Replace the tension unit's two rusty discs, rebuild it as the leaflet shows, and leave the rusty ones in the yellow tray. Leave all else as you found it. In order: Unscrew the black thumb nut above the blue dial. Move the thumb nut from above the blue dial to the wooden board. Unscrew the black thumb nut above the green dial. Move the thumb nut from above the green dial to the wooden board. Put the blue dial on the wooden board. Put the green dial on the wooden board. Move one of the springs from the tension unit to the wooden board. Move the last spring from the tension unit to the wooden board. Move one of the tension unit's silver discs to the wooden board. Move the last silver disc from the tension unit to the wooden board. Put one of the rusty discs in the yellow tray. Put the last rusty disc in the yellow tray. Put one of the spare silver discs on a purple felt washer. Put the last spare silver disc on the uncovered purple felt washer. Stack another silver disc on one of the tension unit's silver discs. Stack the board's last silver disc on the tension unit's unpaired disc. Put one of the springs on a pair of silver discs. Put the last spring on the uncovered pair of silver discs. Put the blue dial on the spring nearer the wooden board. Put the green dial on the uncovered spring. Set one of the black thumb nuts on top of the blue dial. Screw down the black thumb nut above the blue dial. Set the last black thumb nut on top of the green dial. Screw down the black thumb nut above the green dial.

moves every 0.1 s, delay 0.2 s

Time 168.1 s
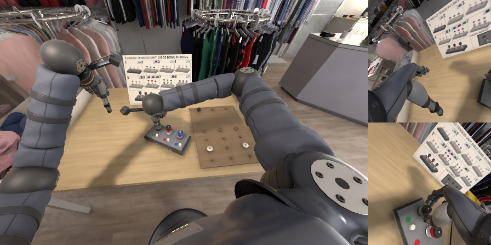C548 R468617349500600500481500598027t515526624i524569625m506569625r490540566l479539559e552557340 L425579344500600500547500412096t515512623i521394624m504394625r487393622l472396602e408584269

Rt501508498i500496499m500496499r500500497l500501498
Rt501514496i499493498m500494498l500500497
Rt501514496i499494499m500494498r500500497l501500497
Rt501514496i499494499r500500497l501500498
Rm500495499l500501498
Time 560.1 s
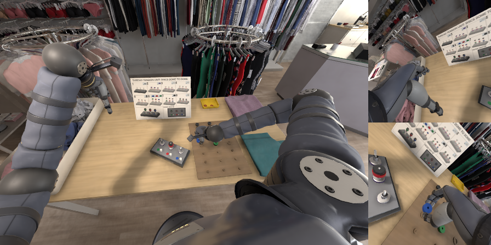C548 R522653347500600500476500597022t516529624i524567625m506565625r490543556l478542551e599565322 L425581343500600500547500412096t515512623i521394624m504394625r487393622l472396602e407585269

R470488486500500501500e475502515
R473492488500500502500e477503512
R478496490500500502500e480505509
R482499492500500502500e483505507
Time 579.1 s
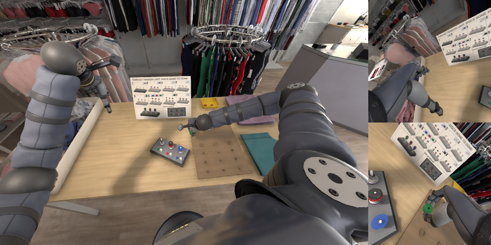C548 R511647358500600500476500597022t515529624i524566625m507567625r490542556l478542551e590564328 L425580343500600500547500412096t515512623i521394624m504394625r487393622l472396602e407584269

R458496493e462503514
R459500490501500501500e462507511
R462500489e464507508
R466501489501500501500e468506506
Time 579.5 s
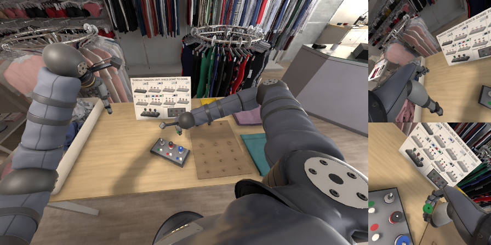C548 R492644357499600500476500597022t515530624i524566625m507567625r490542556l478542551e573565336 L425580343500600500547500412096t515512623i521394624m504394625r487393622l472396602e407585269

R473501490e474506504
R478500492500500501500e479504502
R482502494500500501500e482504501
R484503495
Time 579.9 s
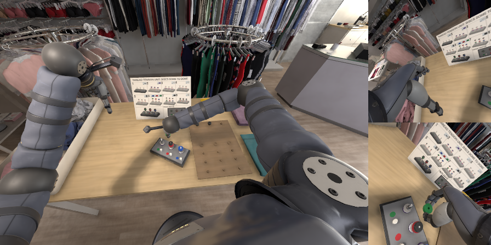C548 R477645352498600501476499597022t515530624i524566625m507567625r490542556l478542551e559567338 L425580343500600500547500412096t515512623i521394624m504394625r487393622l472396602e407585269

R488505495
R492507496
R496507497
R498506498
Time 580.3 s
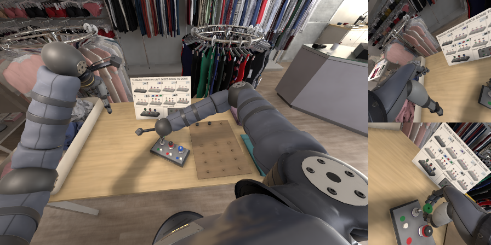C548 R470646350498600501476499597022t515530624i524566625m507567625r490542556l478542551e552569339 L425580343500600500547500412096t515512623i521394624m504394625r487393622l472396602e407585269

R499505499
R499504499
Rt500506499m499495498r500501500
R500501500
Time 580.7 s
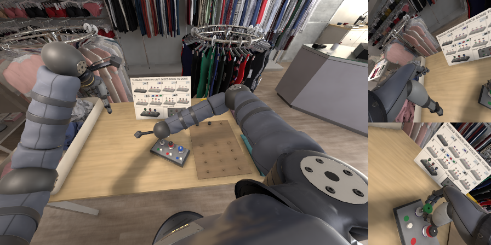C548 R468649349498600501476498597022t515530624i524566625m507567625r490542556l478542551e550572338 L425580343500600500547500412096t515512623i521394624m504394625r487393622l472396602e407585269

hold
hold
Rt500508498i500497499
hold
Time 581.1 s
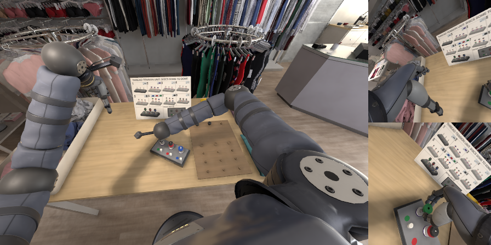C548 R468650349498600501476498597022t515529624i524566625m506566625r490543556l478542551e550572338 L425580343500600500547500412096t515512623i521394624m504394625r487393622l472396602e407585269

hold
hold
hold
hold
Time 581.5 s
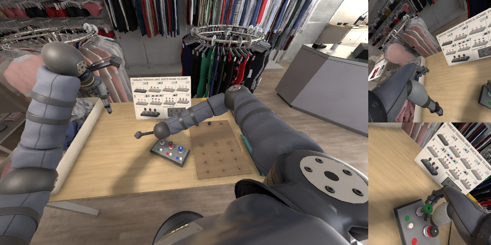C548 R468650349497600501476498597021t515529624i524566625m506566625r490543556l478542551e550572338 L425580343500600500547500412096t515512623i521394624m504394625r487393622l472396602e407585269

R500500500499500500500
hold
R499500501498500500500
hold
R499500501498500500500
hold
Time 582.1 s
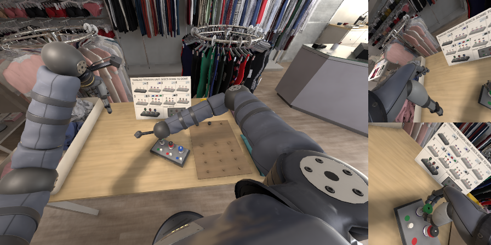C548 R468650349498600499476500597021t515529624i524566625m506566625r490543556l478542551e550572338 L425580343500600500547500412096t515512623i521394624m504394625r487393622l472396602e407585269

R500500499499500500500
hold
hold
hold
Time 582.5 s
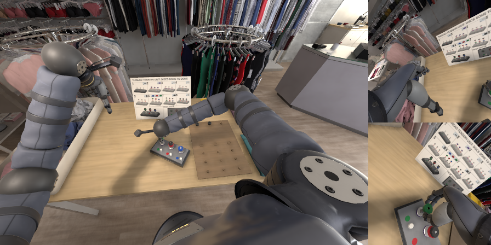C548 R468650349498600497476502597021t515529624i524566625m506566625r490543556l478542551e550572338 L425580343500600500547500412096t515512623i521394624m504394625r487393622l472396602e407585269

hold
hold
R500500500
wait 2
R500502500
R501503500
R500503500
R500503500
R500504501
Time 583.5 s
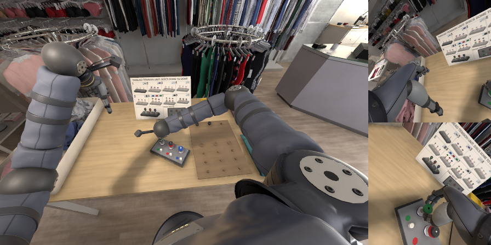C548 R468651349498600497476503597021t515529624i524566625m506566625r490543556l478542551e550572338 L425580343500600500547500412096t515512623i521394624m504394625r487393622l472396602e407585269

R500505501
R500505500
R500506499
R500506499e497500500
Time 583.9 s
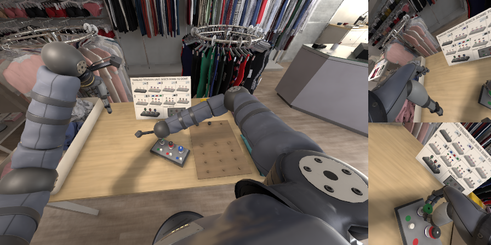C548 R468652349498600497476503597021t515529624i524566625m506566625r490543556l478542551e550573338 L425580343500600500547500412096t515512623i521394624m504394625r487393622l472396602e407585269

R500506500
R500504500
R500504499
hold
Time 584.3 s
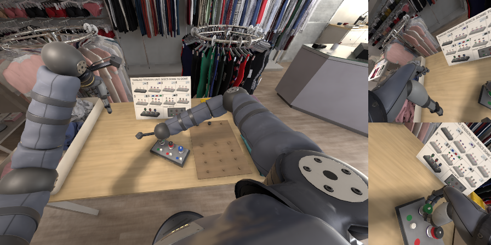C548 R468655349497600497476502597021t515529624i524566625m506566625r490543556l478542551e549574338 L425580343500600500547500412096t515512623i521394624m504394625r487393622l472396602e407585269

hold
hold
hold
hold
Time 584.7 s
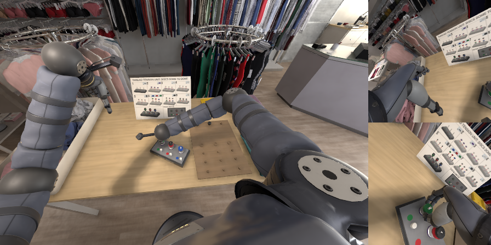C548 R468656349498600497476502597021t515529624i524566625m506566625r490543556l478542551e549575338 L425580343500600500547500412096t515512623i521394624m504394625r487393622l472396602e407585269

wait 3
Rt500504499i499499500m500497499
Rt500501500i500499500m500499500
Rt500499500i500501500m500501500
Rt500498500i500503500m500503500
hold
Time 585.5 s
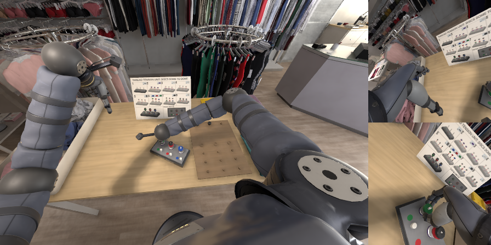C548 R468656349498600497476502597023t515528624i524566625m506566625r490543556l478542551e549575338 L425580343500600500547500412096t515512623i521394624m504394625r487393622l472396602e407585269

Rt500499500
Rt500495500i500504500m500504500r500499502l500499501
Rt500494500r500498506l501498505
Rr500499505l500498504
